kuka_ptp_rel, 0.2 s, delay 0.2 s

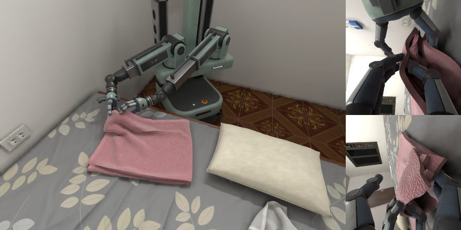R joints 79 77 40 76 -64 83, 362 -660 86, 93 -20 -31, -30 6 -95, 88, tips 0 -53 146, 12 52 147, -12 52 147. L joints -64 74 198 -41 22 39, 358 -604 99, 20 -98 1, 1 -1 -100, 0, tips 0 8 145, 12 -4 147, -12 -7 148. Torso joints 193. Camera 1068 -612 775, -63 28 -73, 39 92 1

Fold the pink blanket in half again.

R: GRIP(87.9)
L: PTP_REL {A1 -0.15, A2 1.12, A3 -3.5, A4 -19.20, A5 -1.78, A6 18.71}
